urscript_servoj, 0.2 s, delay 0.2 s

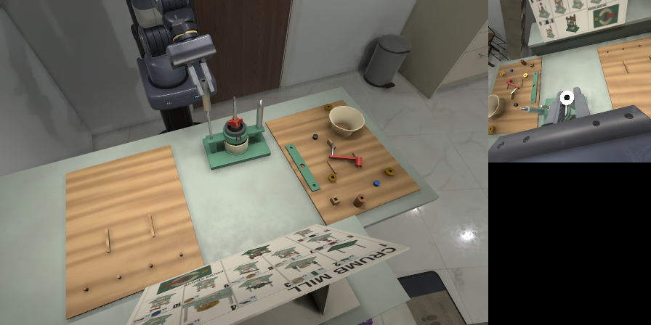R joints -7 -1 108 0 28 0, 490 54 1124, 69 9 -72, 12 -99 -1, 18. Torso joints 495. Base. Camera 1039 -62 1582, -53 22 -82, 38 93 0
servoj([-0.1214, -0.0098, 1.8854, 0.0069, 0.4938, 0.0014])
rq_move(213)
set_torso([0.495])
set_base([0.000, 0.000, 0.0000])

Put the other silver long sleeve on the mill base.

servoj([-0.1161, -0.0013, 1.9043, 0.0158, 0.4667, -0.0105])
rq_move(228)
set_base([0.000, 0.000, 0.0002])
